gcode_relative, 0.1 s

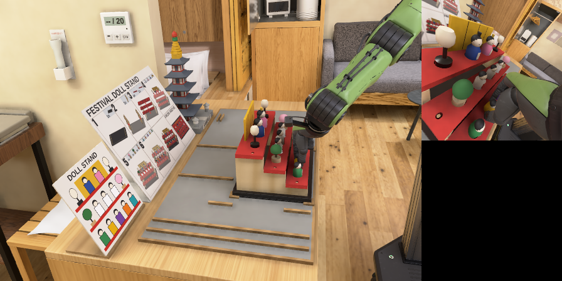R 384 -572 81, 1 -10 -100, -96 -27 2, 12, tips 15 28 125, 15 65 126, 7 44 69, -11 41 60. Base. Camera 1283 -532 592, -85 -27 -45, -27 96 -7

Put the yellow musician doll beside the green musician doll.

G91 G1 X0.2 Y0.3 Z4.3 A0.0 B0.3 C0.0 S16.8
M100 (thumb) 0.0 -1.2 0.0
